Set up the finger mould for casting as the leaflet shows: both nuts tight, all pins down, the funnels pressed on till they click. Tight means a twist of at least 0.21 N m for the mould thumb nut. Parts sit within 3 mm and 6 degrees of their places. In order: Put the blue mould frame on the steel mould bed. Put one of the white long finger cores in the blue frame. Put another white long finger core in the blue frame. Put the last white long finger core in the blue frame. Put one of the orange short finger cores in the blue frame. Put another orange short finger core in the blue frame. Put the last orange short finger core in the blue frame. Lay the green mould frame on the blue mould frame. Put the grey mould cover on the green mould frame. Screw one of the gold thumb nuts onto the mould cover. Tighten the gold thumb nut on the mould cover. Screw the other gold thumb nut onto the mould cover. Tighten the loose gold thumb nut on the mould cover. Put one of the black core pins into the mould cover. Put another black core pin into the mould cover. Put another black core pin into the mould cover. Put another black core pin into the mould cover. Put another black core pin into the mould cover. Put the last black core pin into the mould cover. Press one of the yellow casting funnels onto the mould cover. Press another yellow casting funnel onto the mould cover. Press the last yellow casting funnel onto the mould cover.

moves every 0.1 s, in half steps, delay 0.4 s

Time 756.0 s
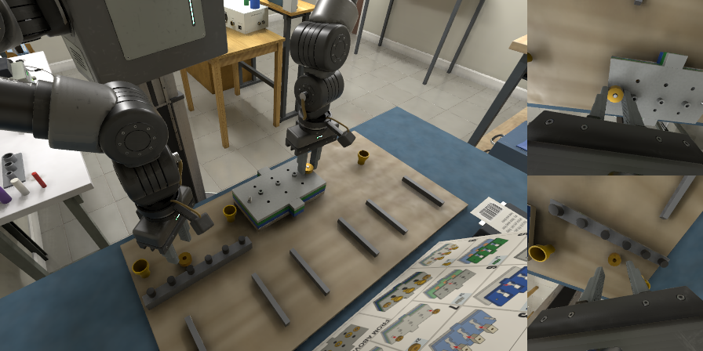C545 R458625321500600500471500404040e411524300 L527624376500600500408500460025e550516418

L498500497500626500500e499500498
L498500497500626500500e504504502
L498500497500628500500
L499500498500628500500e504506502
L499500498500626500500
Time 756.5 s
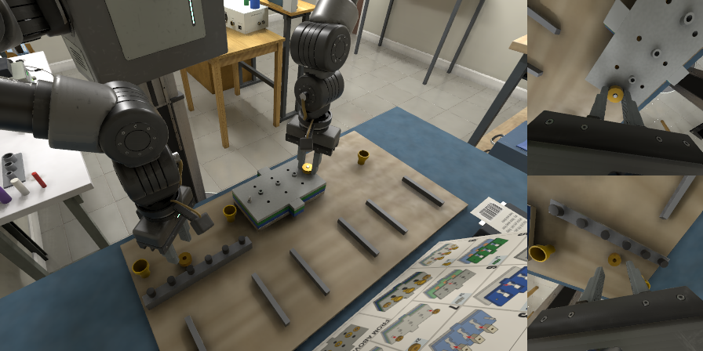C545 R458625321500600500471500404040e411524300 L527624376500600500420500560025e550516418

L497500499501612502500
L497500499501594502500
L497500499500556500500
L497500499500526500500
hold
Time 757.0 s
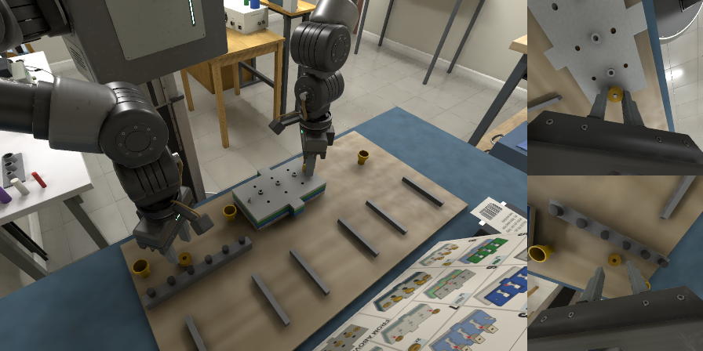C545 R458625321500600500471500404040e411524300 L527624376501600500512500599025e550517419

hold
hold
L497500499500470500515
L497500499500438500509
L497500499500404500500
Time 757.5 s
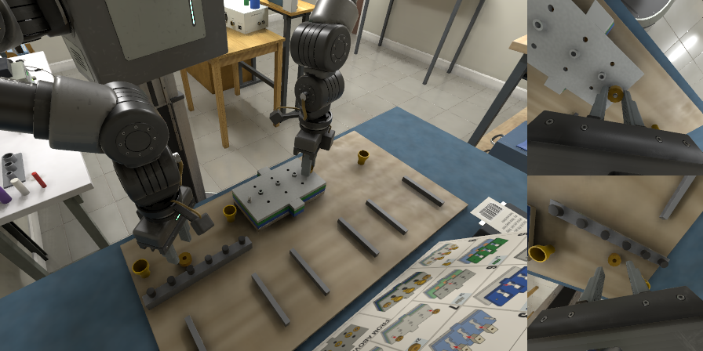C545 R459625321500600500471500404040e411524300 L527624376500600500545500589025e549515418

L500500500500386500500
L503500501500376500500
L501500502500374500500e511520507
L500500500500372500500
L500500500500372500500
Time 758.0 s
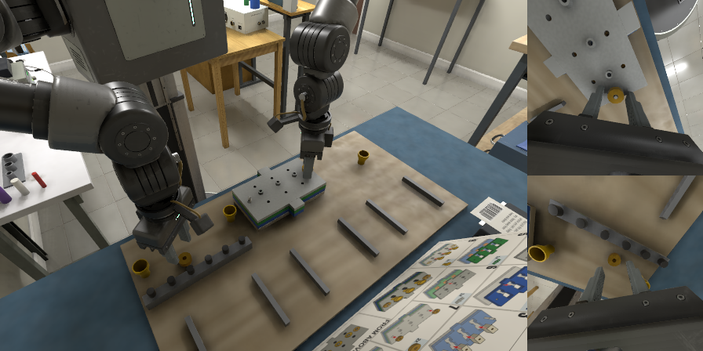C545 R458625321500600500471500404040e411524300 L526624375500600500503500600034e550517418

L500500500500372500500
L500500500500372500500
L500500500500372500500e509520506
L500500500500372500500
L501500502500372500500
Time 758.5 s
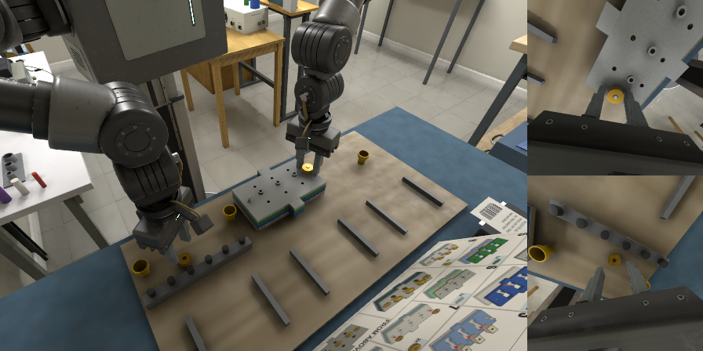C545 R458625321500600500471500404040e411524300 L527624375500600500414500552034e553523420

L500500500500372500500
L500500500500372500500e500510500
L500500500500374500500e495496496
L498500501500372500500
L498498501500372500500e500496500
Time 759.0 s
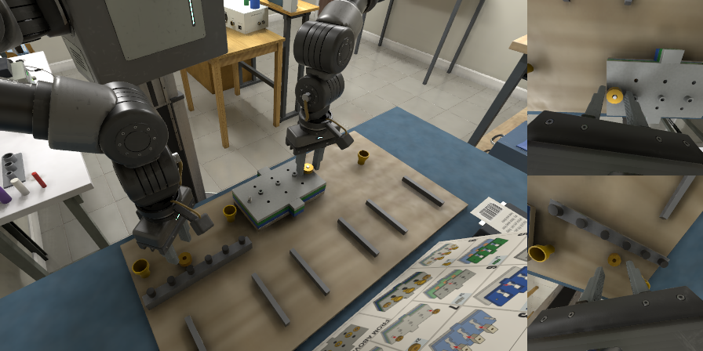C545 R458625321500600500471500404040e411524300 L527624376500600500413500450034e556528422

L501500502500370500500e500498500
L500500500500372500500
L500502500500372500500e499500498
L500500500500372500500
L500498500500372500500e495492496
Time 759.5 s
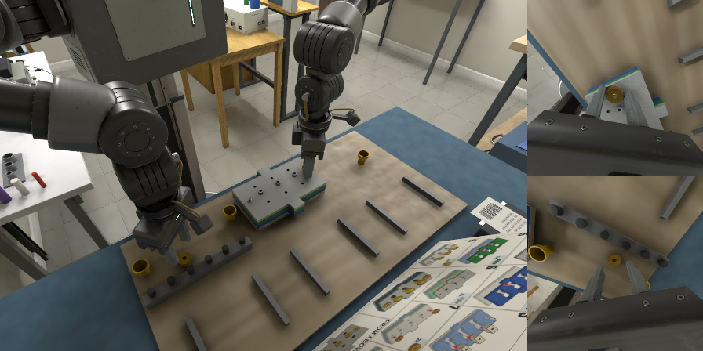C545 R458625321500600500471500404040e411524300 L527624375500600500500500400034e556530423

L498500501501372502500e495494496
L500498500500374500500
L500498500500376500500
L501500502500388500500e505510504
L500502500500408500500e499492498
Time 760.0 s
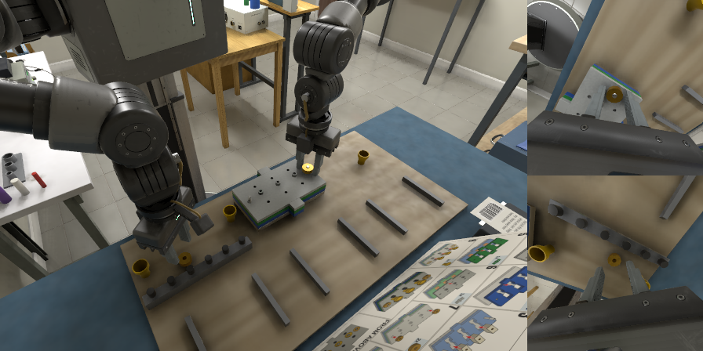C545 R458625321500600500471500404040e411524300 L527624375500600500588500452034e556530422

L500500500500444500500
L498500501500476500500
hold
hold
hold
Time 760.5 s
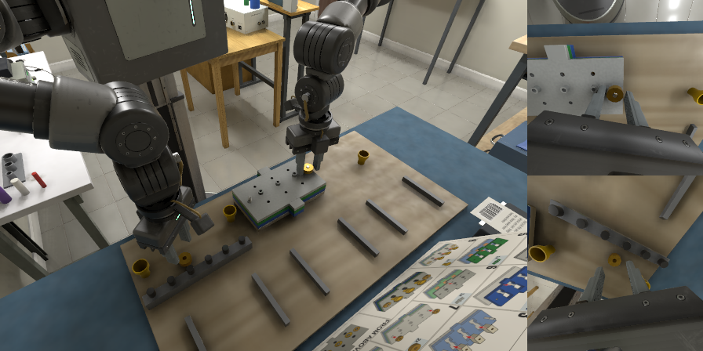C545 R459625321500600500471500404040e411524300 L527624376501600500592499539034e556530422

L500500500500528500466
L500500500500560500500
L500498500500592500500e491478494
L500500500500614500500
L500500500500624500500
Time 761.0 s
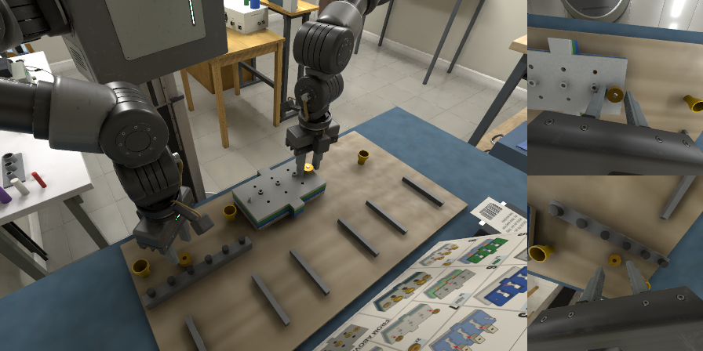C545 R459625321500600500471500404040e411524300 L527624376500600500590500543034e556530422

L500500500500626500500e491474494
L500500500500628500500
L502500499500628500500
L502500499500628500500e489474493
L502500499500628500500
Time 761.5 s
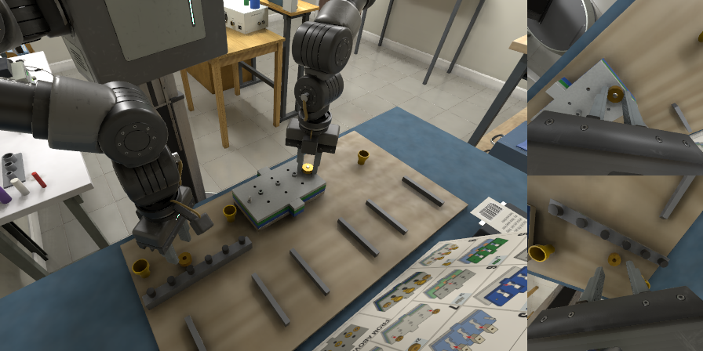C545 R458625321500600500471500404040e411524300 L527624375500600500593500462026e555526421

L502500499499628498500
L502500499499628498500e485474490
L502500499499628498500e489480493
L503500498499628498500e496494498
L502500496500628500500
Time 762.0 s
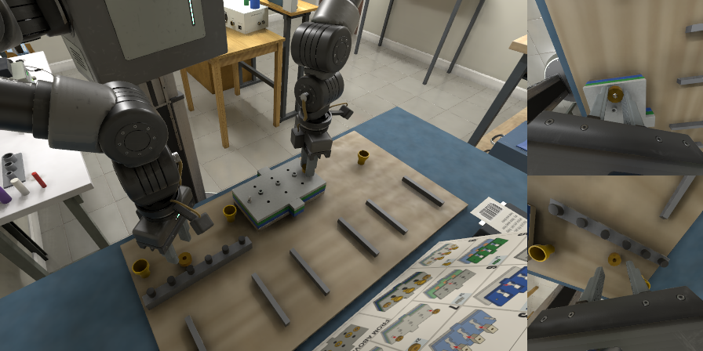C545 R458625321500600500471500404040e411524300 L526624376500600500512500401025e552520420

L502500496500628500500e499502498
L502500496500628500500
L502500496498628501500e505504504
L501500497498628501500
L501500497498628501500e500502500
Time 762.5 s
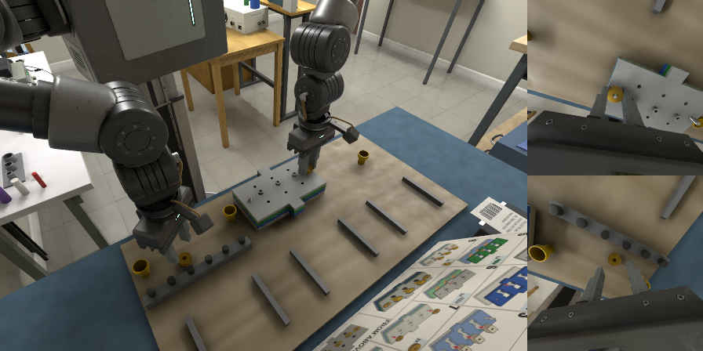C545 R458625321500600500471500404040e411524300 L527624376500600501419500441025e550517418

L501500497498628501500e500500500
L500500496500628500500e504502502
L500500496500628500500e503504501
L500500496500628500500
L498500497500628500500e500500500
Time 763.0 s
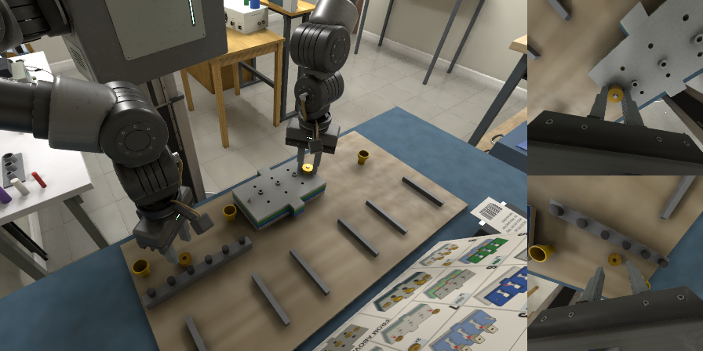C545 R458625321500600500471500404040e411524300 L527624376500600501409500542025e550516418

L499500498500626500500
L499500498500614500500
L499500498500592500500
L499500498500556500500
hold
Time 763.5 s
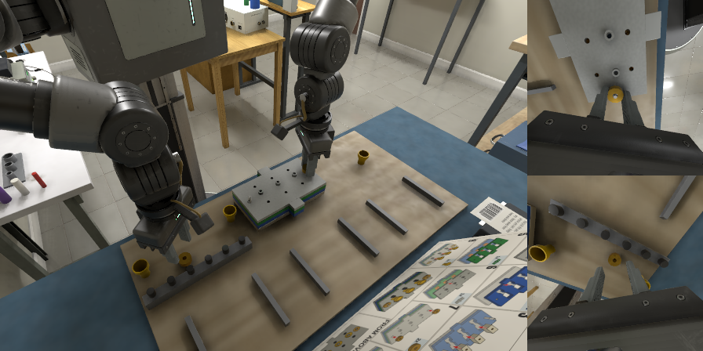C545 R458625321500600500471500404040e411524300 L527624376501600500492500600025e550516418

hold
hold
L499500498500472500514
L499500498500440500509
L499500498500406500500
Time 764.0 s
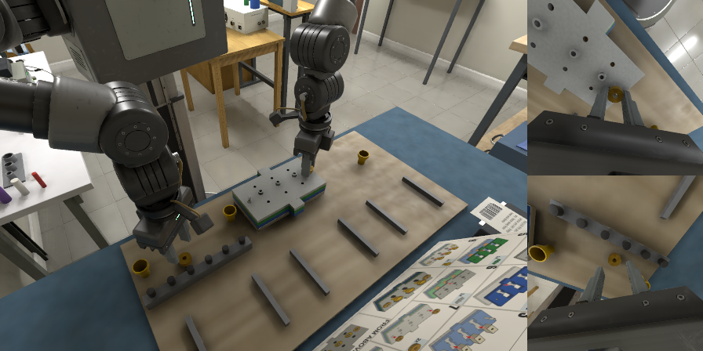C545 R458625321500600500471500404040e411524300 L527625376501600500544500590025e548514417

L500500500500386500500
L500500500500376500500
L500500500500374500500
L498500501500372500500
L498500501500372500500
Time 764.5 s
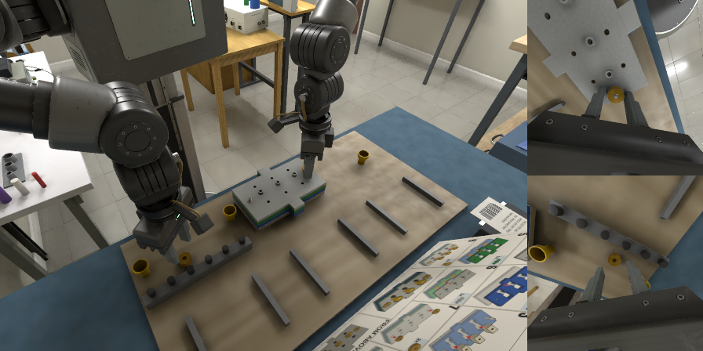C545 R458625321500600500471500404040e411524300 L527625375500600500503500600034e550516418

L500500500500372500500e513520511
L500500500500372500500
L500500500500374500500
L500500500500374500500
L500500500499372498500
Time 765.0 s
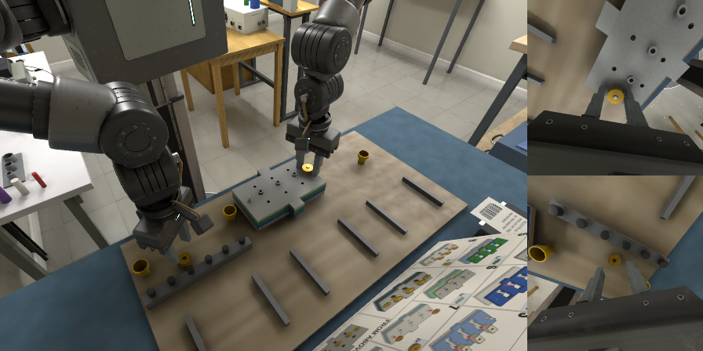C545 R458625321500600500471500404040e411524300 L527624375500600500414500552034e553523420

L500500500499372498500e505518504
L498500501500372500500e500506500
L500500500500372500500e500496500
L500498500500374500500
L500500500500372500500e500500500
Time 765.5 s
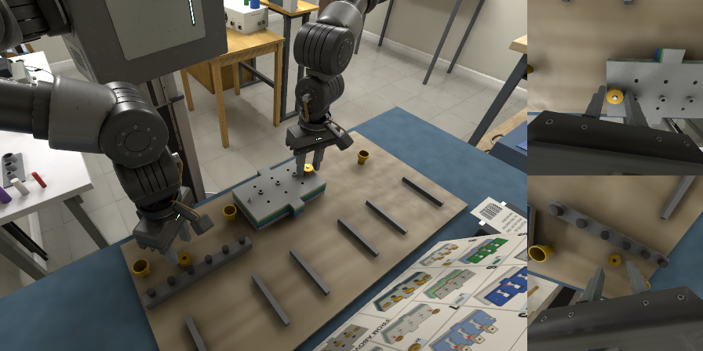C545 R458625321500600500471500404040e411524300 L527625375500600500413500451034e556529422

L501500502500372500500e500500500
L500500500500372500500
L498500501500372500500e500498500
L498500501500374500500e500496500
L500498500500372500500e500498500
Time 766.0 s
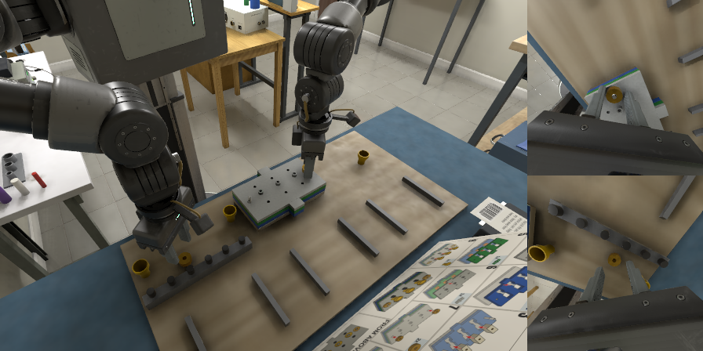C545 R458625321500600500471500404040e411524300 L527624375500600500500500400034e556530422

L500500500500372500500e500494500
L500500500500372500500
L500500500500376500500
L500500500500390500500e505514504
L500500500500408500500e499494498
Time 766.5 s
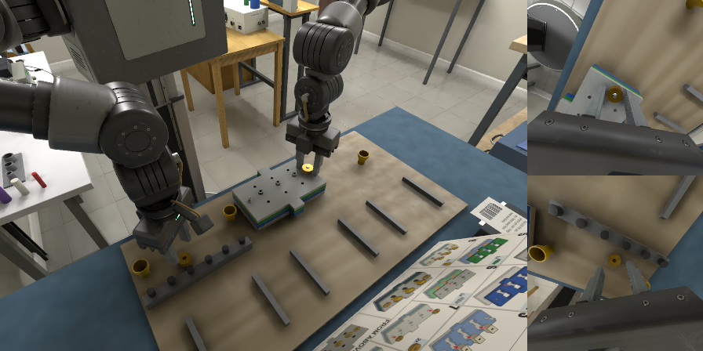C545 R458625321500600500471500404040e411524300 L527624375500600500587500451034e556530422

L500500500500444500500
hold
Le500494500
L500498500500500500500
hold
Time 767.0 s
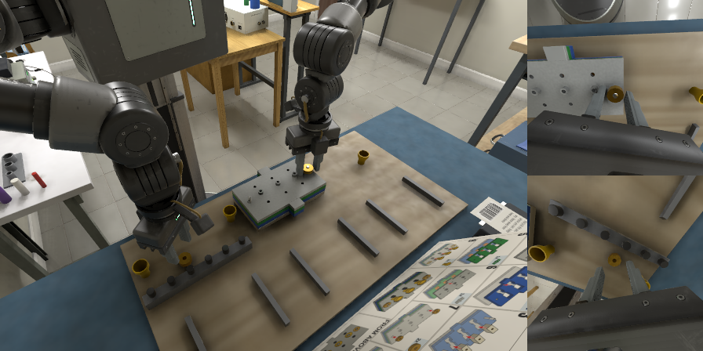C545 R459625321500600500471500404040e411524300 L527624375501600500592499538034e556531422

hold
L501500502500528500466
L501500502500560500500
L500500500500592500500
L500500500500612500500e491478494
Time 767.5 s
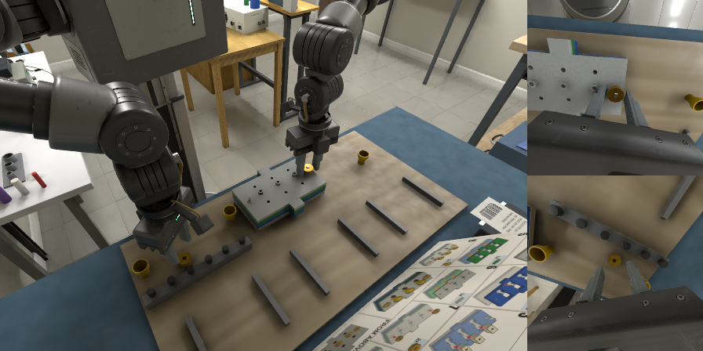C545 R458625321500600500471500404040e411524300 L527624375501600500590499543034e555530422

L500500500500624500500
L500500500500628500500
L501500502500628500500e492476495
L503500501500628500500
L503500501500626500500e484472489
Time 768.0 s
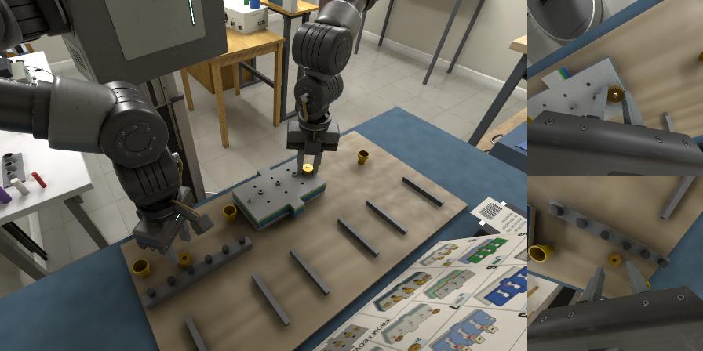C545 R458625321500600500471500404040e411524300 L527624375500600500598500481026e555527421

L502500499500626500500
L502500499500628500500
L502500499500626500500
L502500499499626498500
L502500499499626498500e495492496
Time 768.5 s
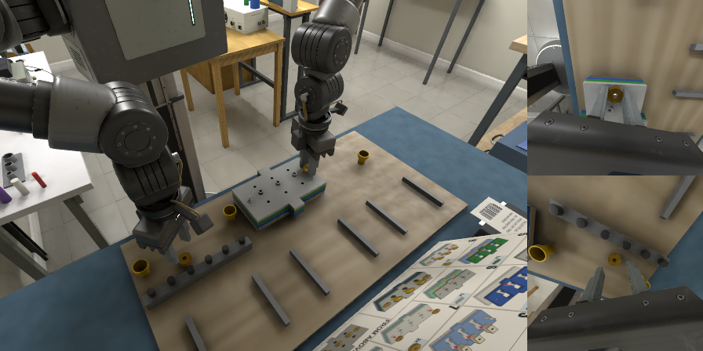C545 R458625321500600500471500404040e411524300 L527625376500600500532500405025e553521420

L501500497499628498500
L501500497500628500500e499500498
L501500497500626500500
L501500497500628500500e504506502
L501500497500628500500
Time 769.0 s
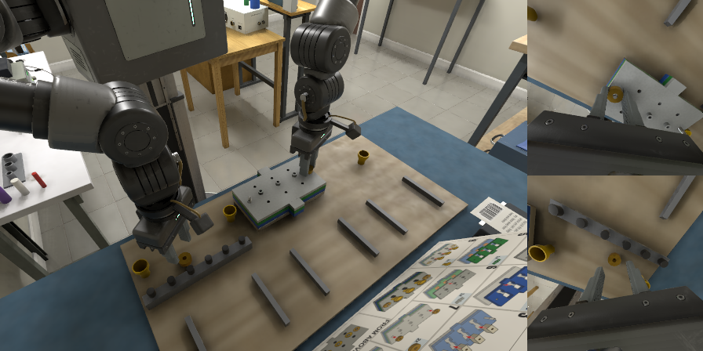C545 R458625321500600500471500404040e411524300 L527625376500600500433500426025e550517418

L501500497500626500500e503508501
L501500497500610500500
L501500497500590500500
L500500500500470500500e500498500
hold
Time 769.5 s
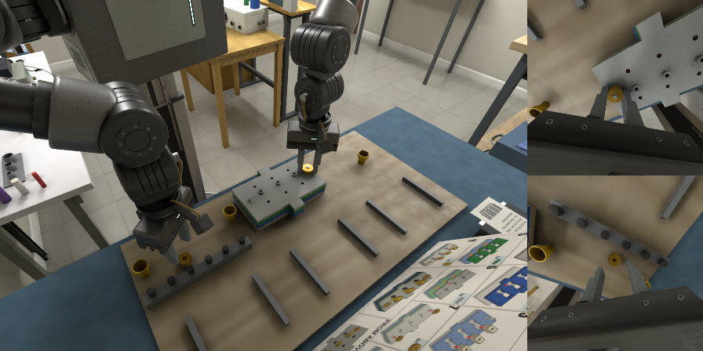C545 R458625321500600500471500404040e411524300 L527625376500600500402500521025e550517418

hold
hold
hold
L500500500500516500500
L500500500500534500500
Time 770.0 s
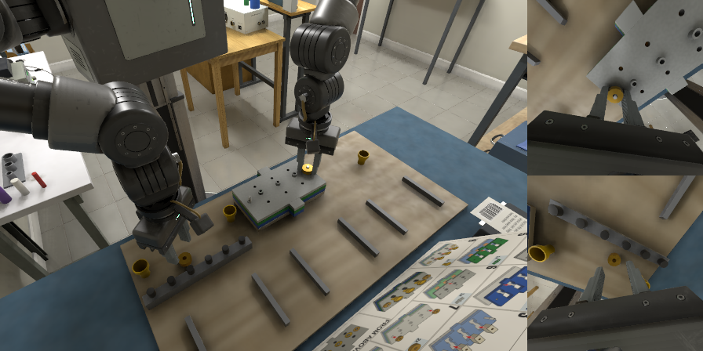C545 R458625321500600500471500404040e411524300 L527625376500600501407500536025e550517418

L500500500500548500500
L500500500500548500500e504508502
L500500500500534500500
hold
hold
hold
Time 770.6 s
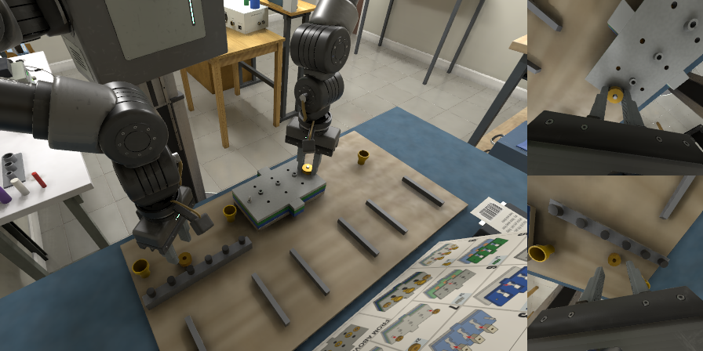C545 R458625321500600500471500404040e411524300 L527625376500600501413500550025e550516418

R501514502
R504530502
R504542502
R501540502
R500532500
